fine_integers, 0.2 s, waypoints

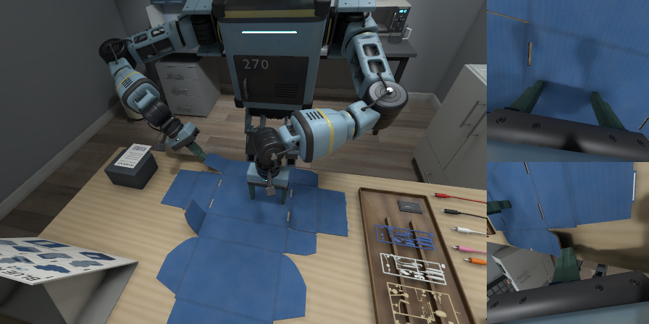R 386 -195 44, 0 59 -81, 0 -81 -59, 0. L 504 58 15, 0 0 -100, -1 -100 0, 83. Base. Camera 942 124 602, -69 -21 -70, -23 97 -7
38648,-19491,4388,-25141,63,-21,0,50375,5804,1484,-31413,159,-59,8344,0,0,0

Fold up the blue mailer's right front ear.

38733,-17464,4770,-24894,62,-22,0,50367,5837,292,-31414,93,0,8394,2,-11,1
